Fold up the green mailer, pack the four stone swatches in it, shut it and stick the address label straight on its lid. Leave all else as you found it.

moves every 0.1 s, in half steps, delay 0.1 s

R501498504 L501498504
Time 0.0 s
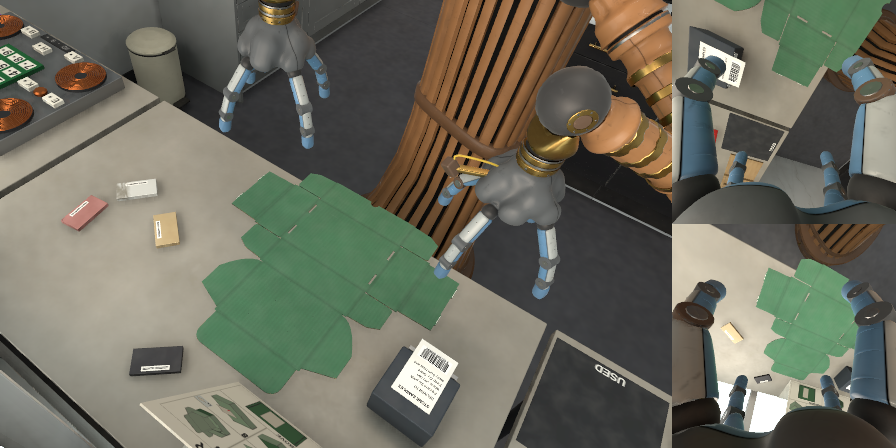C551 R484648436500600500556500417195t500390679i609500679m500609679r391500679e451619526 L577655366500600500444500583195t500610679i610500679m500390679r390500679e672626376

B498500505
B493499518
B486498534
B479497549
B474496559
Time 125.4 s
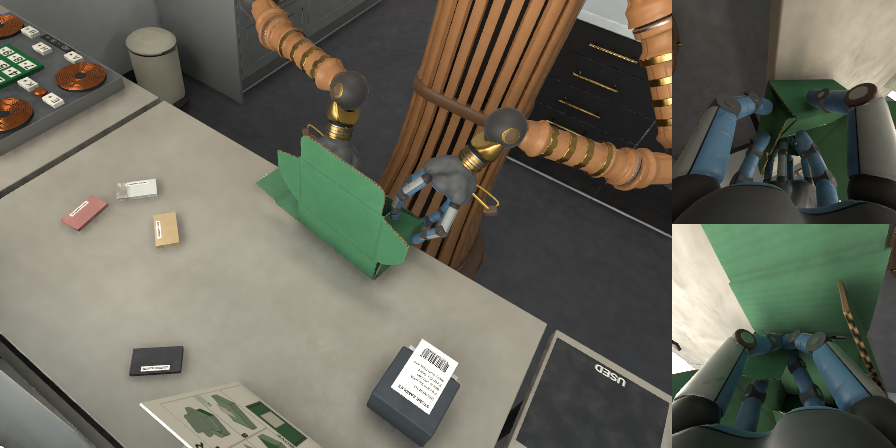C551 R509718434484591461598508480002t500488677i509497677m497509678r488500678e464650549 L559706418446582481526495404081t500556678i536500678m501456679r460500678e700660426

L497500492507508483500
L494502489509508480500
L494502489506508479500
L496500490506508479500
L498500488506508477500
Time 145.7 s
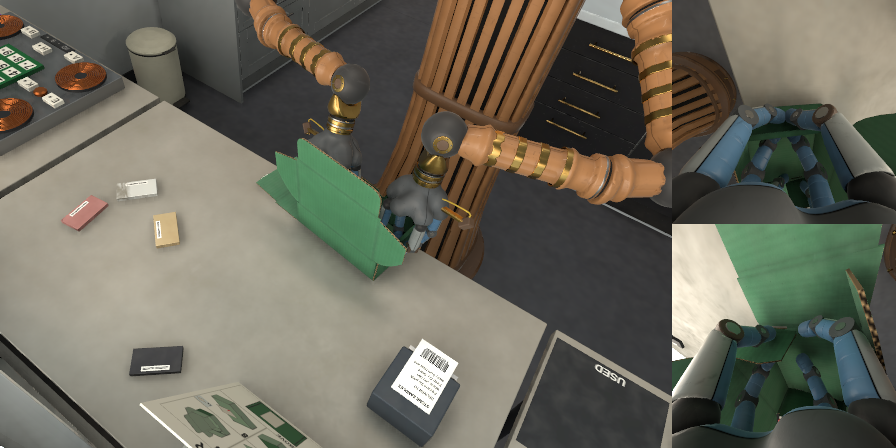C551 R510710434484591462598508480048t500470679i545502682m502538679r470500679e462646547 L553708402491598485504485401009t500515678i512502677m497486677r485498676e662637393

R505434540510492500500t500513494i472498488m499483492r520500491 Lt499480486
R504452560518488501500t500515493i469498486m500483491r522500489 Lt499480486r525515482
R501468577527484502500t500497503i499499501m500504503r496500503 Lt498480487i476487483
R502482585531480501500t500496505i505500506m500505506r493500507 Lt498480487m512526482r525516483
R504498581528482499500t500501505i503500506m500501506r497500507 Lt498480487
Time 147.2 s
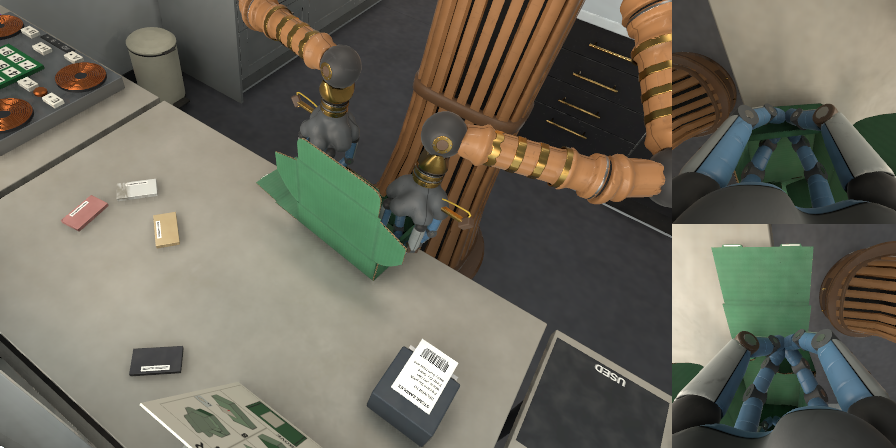C551 R511706449498600498600502504001t500491677i511500674m501511675r491501676e457636537 L553708402491598485504485401009t500515677i513502677m498486677r485498676e662637393

R534498464510500490500t500511494i488500493m499487492r517499490 Lt498479486
R540500475509500492500t500510494i489500493r516499490 Lt498479486m515526482
R540500485505500495500i489500494m499488493r515499491 Lt498479486
R537500492503500495500t500509494i491500494m499489493r514499491 Lt498479487i476483483
R532500497503500495500t500508495i492500495m499490494r513498492 Lt498479486
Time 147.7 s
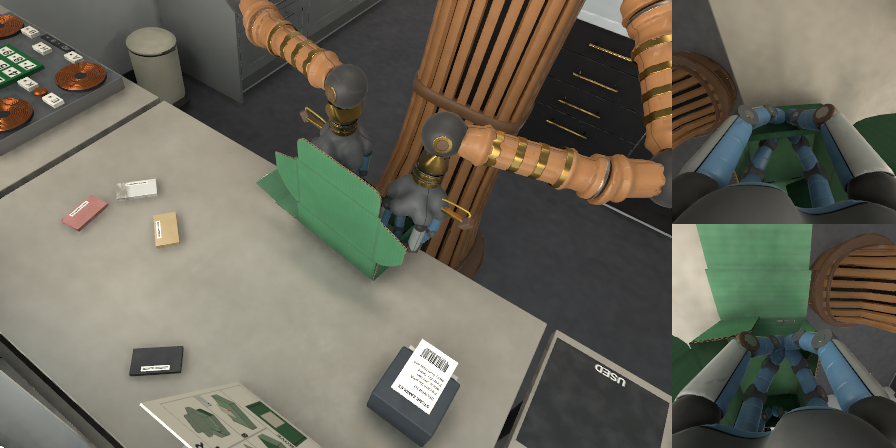C551 R521706442505600506600495504001t500491677i512500675m501512675r491502677e462638525 L553708402491598485504485401009t500515677i512502677m498486677r485498676e662637393

R526500498m499491494 Lt498479486
R518500499502500500500t500497502i505500504m499504503r496499502 Lt497479486m516526482
R510500500i503500504m499501503 Lt497479486
R500498500i501500503 Lt497479486
R482496503496500501500t500501499i501500500m499501500r501499499 Lt497479486
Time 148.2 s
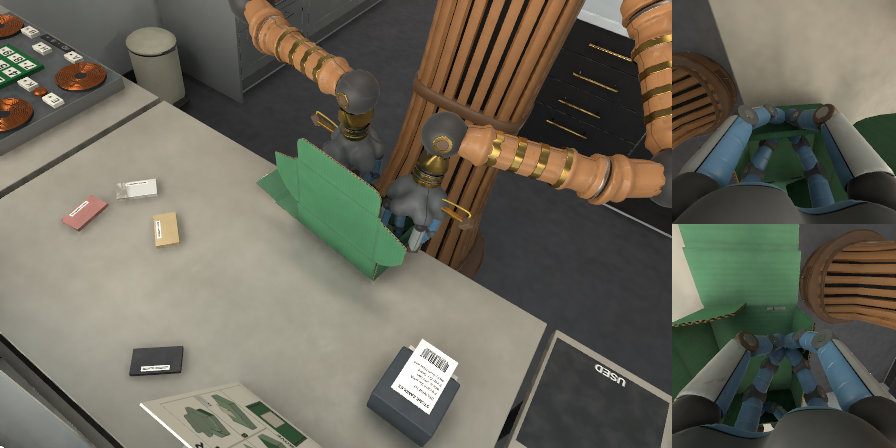C551 R526706441507599508600493504007t500487679i515500678m501514678r488501679e464639522 L553708402491598485504485401009t500515677i513502677m498486677r485498676e662637393

R466496506494500503500t500500499i498500500m500499501r500499500 Lt497479486r524517483
R459496511495500505500m500499501 Lt497479486m517526482
R458494517493500507500 Lt497479486
R462488525491500508500 Lt497479486
R467482530491500510500m500499500 Lt497479486
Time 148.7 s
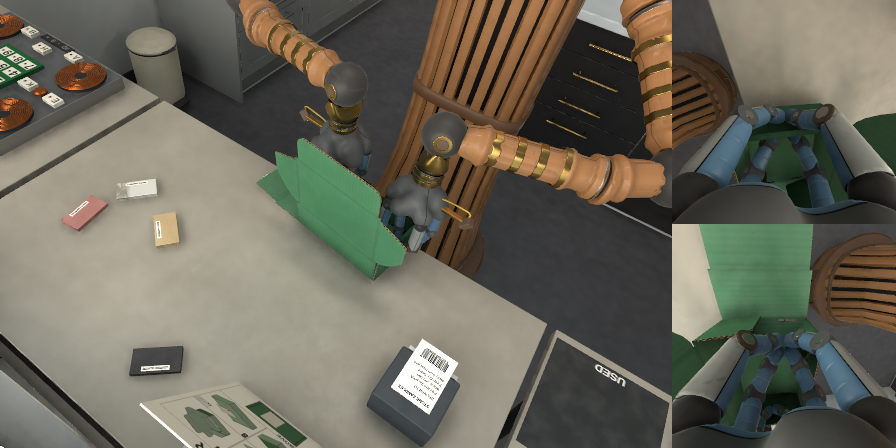C551 R517705443503600503600497504007t500487678i514500679m500513679r487500679e459637531 L553708402491598485504485401009t500515677i513502677m498486677r485498676e662637393

R472476537490502510500e477480544 Lt497479486
R475470545490502510500t500497500i503500500m500503499r497500500e477480553 Lt497479486
R468468552486506513500t500494500i506500500m500506499r494500500 Lt497479486
R461472559484512513500t500498500i502500500m500503499r497500500 Lt497479486
R453480567482516513500t500494500i506500500m500507500r493500500 Lt497479486
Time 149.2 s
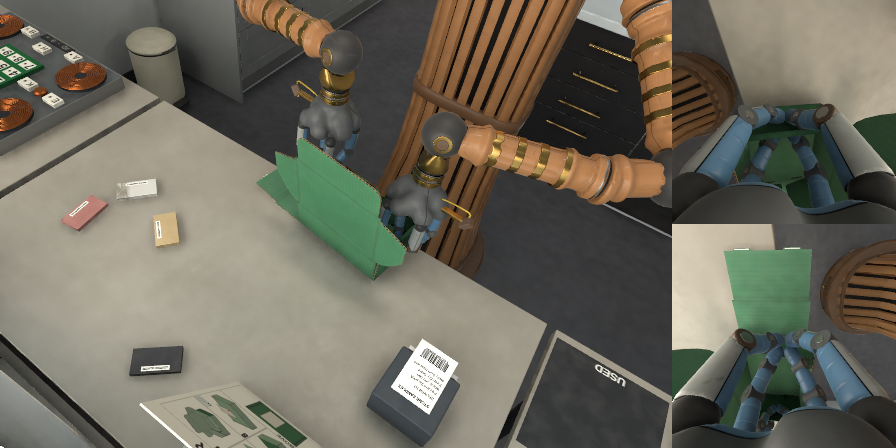C551 R507698455492599491600508500013t500483678i517500679m500516678r484500679e454633550 L553708402491598485504485401009t500515677i513502677m498486677r485498676e662637393

R448490574478520516500t500497500i503500500m500504500r496500500 Lt497478486
R448502574476520516500t500492500i509500500m500509500r491500500 Lt497478486
R456512573477516518500t500497501i503500501m500503501r497500501 Lt497478486
R471524568477510520500t500493500i508500500m500507500r493500500 Lt497478486
R484534562479504520500t500497500i503500500m500503500r497500500 Lt497478485
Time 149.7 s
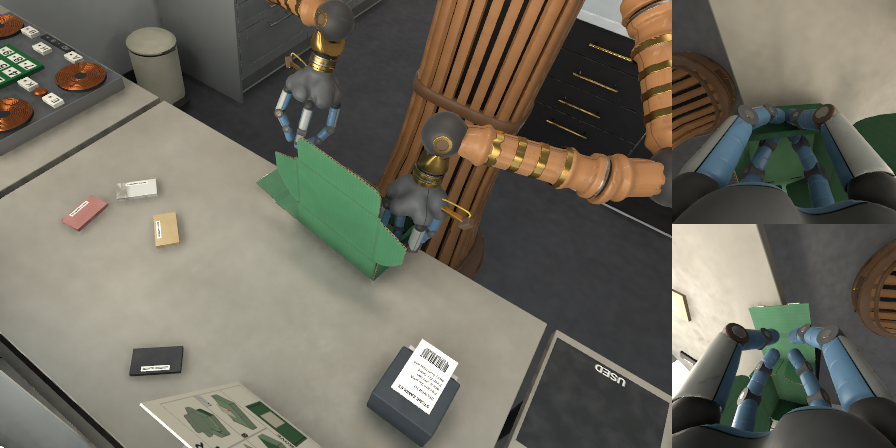C551 R493698473475593472596520481028t500476679i523500679m500524679r476500679e456633584 L553708402491598485504485401009t500515677i513502677m498486677r485498676e662637393

R494538550483502517500t500492500i508500500m500508500r492500500 Lt497478485
R500532535486500513500t500489500i512500500m500512500r488500500 Lt497478485
R501518518493500507500t500485500i516500500m500516500r484500500 Lt497478485
Rt500483500i518500500m500518500r482500500 Lt497478486
Rt500482500i519500500m500519500r481500500 Lt497478486
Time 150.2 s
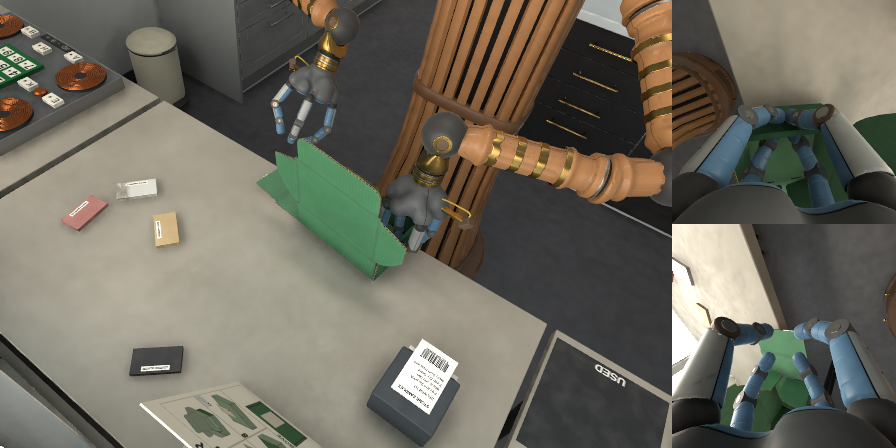C551 R491705483464585461593529476058t500460679i538500679m500538678r462500679e461634597 L553708402491598485504485401009t500515677i513502677m498486677r485498676e662637393

R502500500 Lt497478485r525517482
Lt497478485
Lt496478485
R502508502 Lt496478486
R505538503498500502500 Lt496478485
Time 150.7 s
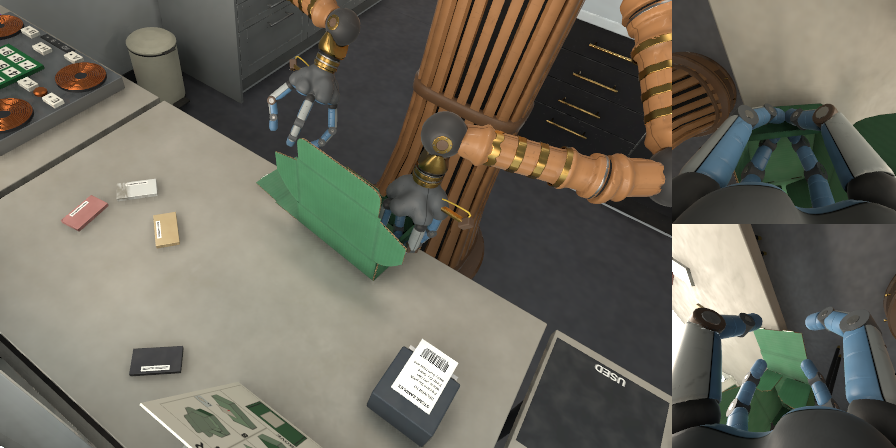C551 R491705483464585461593529476089t500445679i554500679m500554678r446500679e461634597 L553708402491598485504485401009t500515677i513502677m498486677r485498676e662637393

R507564503 Lt496478485
R504568501e517530505 Lt496478485
R497556494498500500500 Lt496478485
R485534484496500503500 Lt496478485
R478516475496500503500 Lt496478485
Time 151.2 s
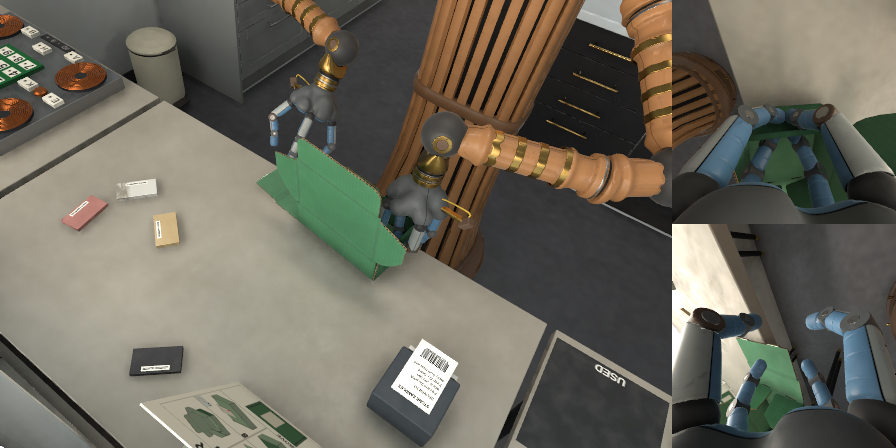C551 R491720482463584460592530476089t500445679i555500679m500554678r445500679e464640597 L553708402491598485504485401009t500514677i513502677m498486677r485498676e662637393

R477502472496500503500 Lt496478485
R478490475 Lt496478485
R483476487496500503500 Lt496478485
R491464497 Lt496478485
R496456501498500502500 Lt496478485
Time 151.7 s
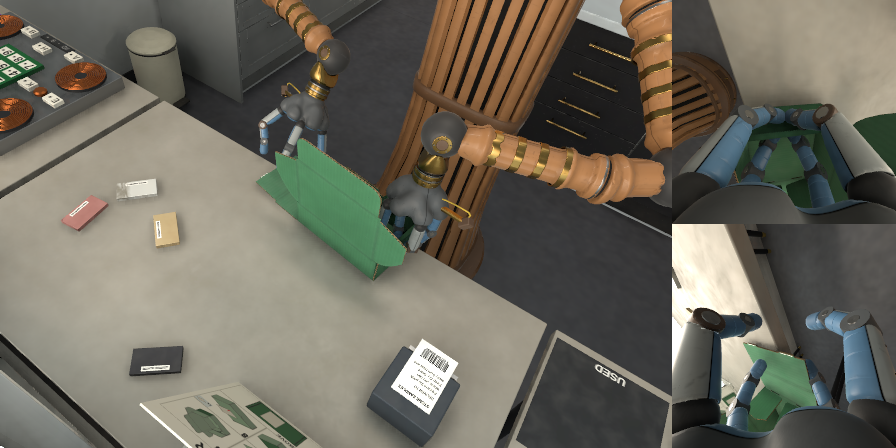C551 R485718476461582458592531475090t500445679i555500679m501555678r445500679e462639595 L553708402491598485504485401009t500514677i513502677m498486677r485498676e662637393

R498450502498500502500m499500501 Lt496478485
R502444500 Lt496478485
R506438497e491486495 Lt496478485
R513438492m499498500e491492483 Lt496478485
R518442485e489498469 Lt496478485
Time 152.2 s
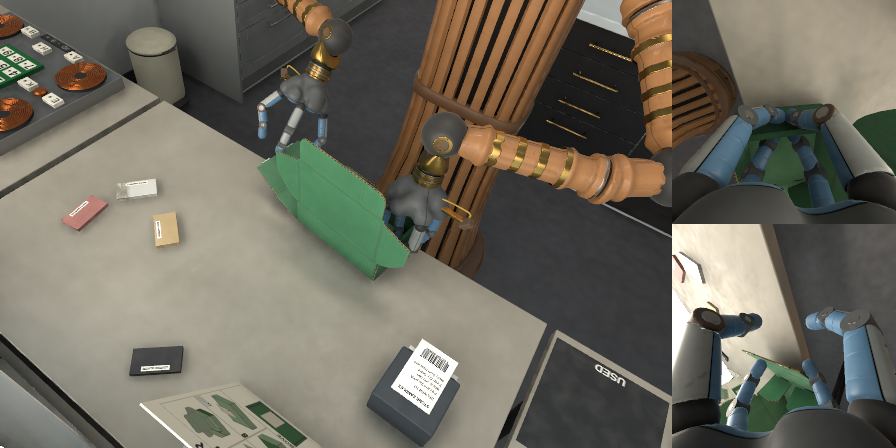C551 R485703476460581457591532475091t500445679i555500679m501556679r445500679e459634594 L553708402491598485505486401010t500515677i513502677m497486677r485498676e662637393

R521448478e489506461 Lt496478484
R520456476m498498499 Lt496477484
R521466478 Lt496477484i477483483
R512482488m497498499 Lt496477484
R490512512 Lt496477484
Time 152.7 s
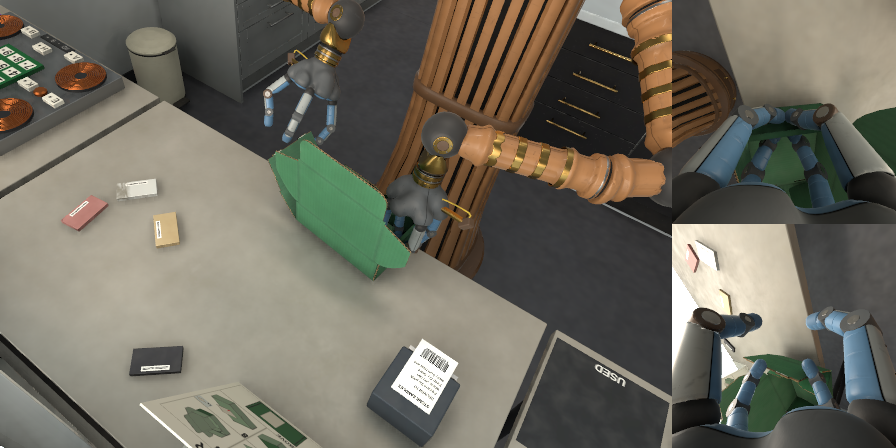C551 R490692470460581457591532475090t500445679i555500679m501554679r445500679e457635585 L553708402490598485505486401010t500515677i513502677m497485677r485498676e662637393

R469536532500500500500t500497500i504500500m497502500r496500500 Lt496477484
R458544540502498498500m497503500 Lt496477484
R452544537506496497500t500496500i504500500m498505500r496500500 Lt496478485
R448542529509494494500t500493500i507500500m499510500r493500500 Lt496478485
R448538519511494494500t500496500i503500500m500507500r497500500 Lt496478485
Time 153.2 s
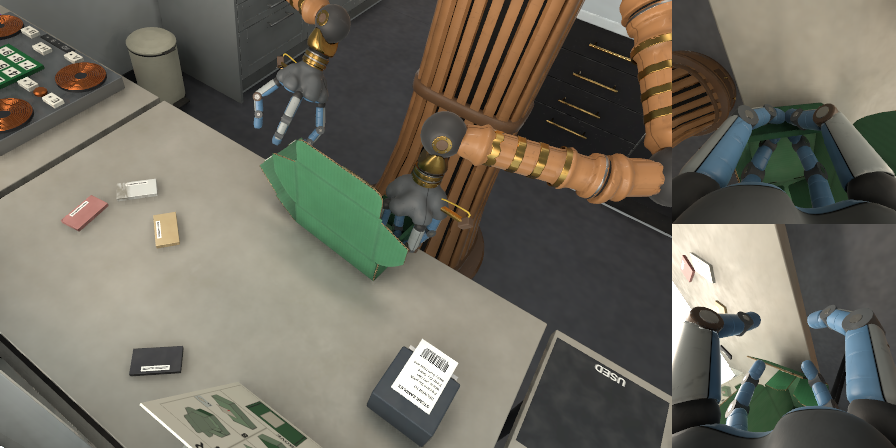C551 R480702478462583459592532478097t500441679i558500679m498558679r442500679e458627598 L553708402491598485505485401009t500515677i512502677m497485677r485498676e662637393

R454526504513496492500t500493500i508500500m501510500r492500500 Lt496478485
R462514492512498490500t500497500i504500500m501503500r496500500 Lt496478485m518526481
R471504485511500492500t500492500i508500500m501507500r492500500 Lt496478485
R479498485507500495500t500491500i509500500m500509500r491500500 Lt496478485
R490496491503500495500m500510500 Lt496478485
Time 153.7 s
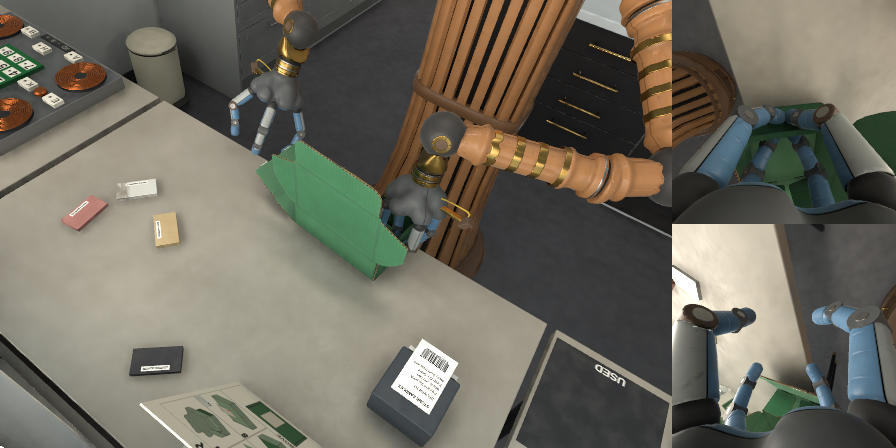C551 R469708478469589467595527484118t500432679i567500679m501569679r433500679e453619594 L553708402491598485505485401010t500515677i512502677m497485677r485498676e662637393

Lt496478485
Rm499504500 Lt496478485
Rm499502500 Lt496478485
Rm499501500 Lt496478485
Rm499500500 Lt496478485
R509486482500498502500m499499500e495506481 Lt496478485
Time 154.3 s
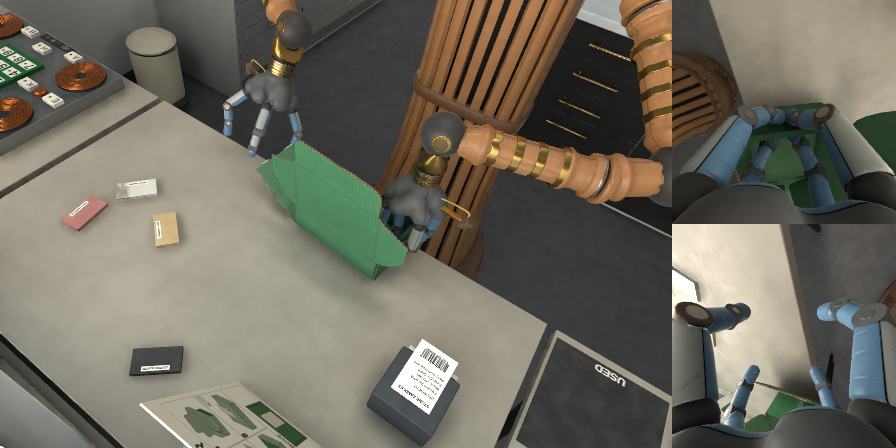C551 R468708477471590468595525484131t500426679i573500679m500577679r427500679e453618594 L553708402491598485505485401010t500515677i512502677m497485677r485498676e662637393

R518468460500496502500m499498500 Lt496478485
R524456451500496500500m499497500 Lt496478485
R527452455500498500500 Lt496478485
R528450463m499498500 Lt496478485
R531448468m499498500 Lt495478485
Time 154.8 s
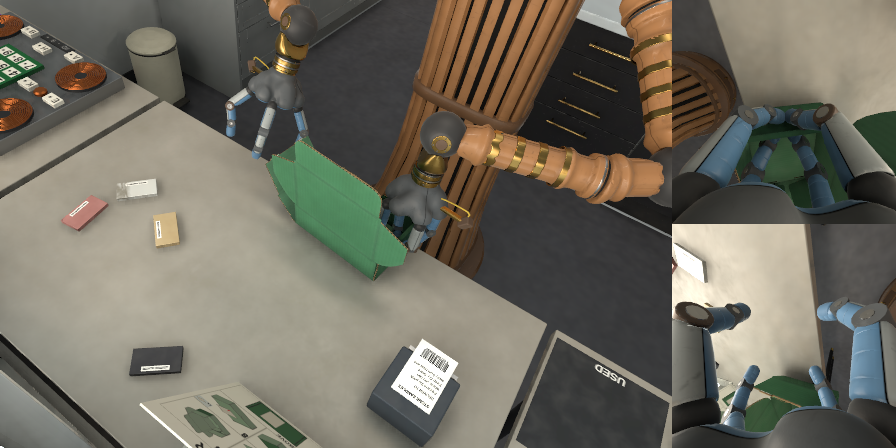C551 R473698467472590467596525487129t500426679i573500679m500575679r427500679e449616582 L553708402491598485505485401010t500515677i512502677m497485677r485498676e662637393

R533450470500500500500 Lt495478485
R533456470 Lt495478485
R537464469 Lt495478485
R541468467 Lt495478485
R543476466 Lt495478485
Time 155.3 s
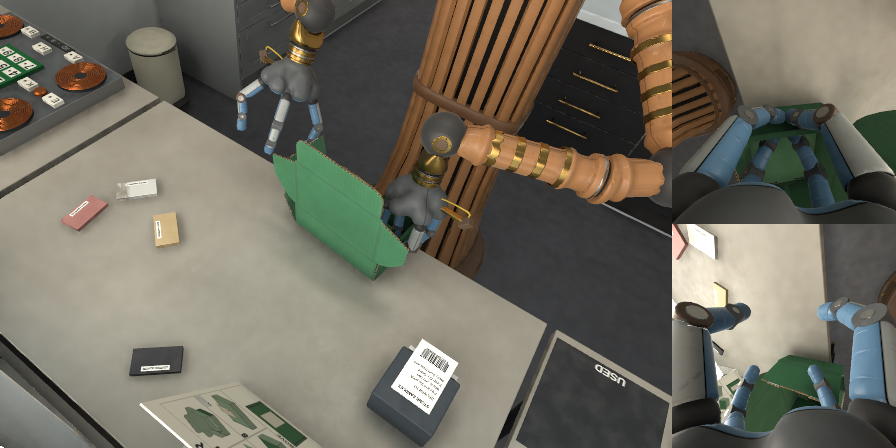C551 R482686459472590467596525487127t500426679i573500679m500573679r427500679e446615568 L553708402491598485505485401010t500515677i512502677m497485677r485498676e662637393

R541484467m499501500 Lt495478485
R541488467m500501500 Lt495478485
R539492469 Lt495478485
R538494473m500502500 Lt495478485
R538496473 Lt495478485
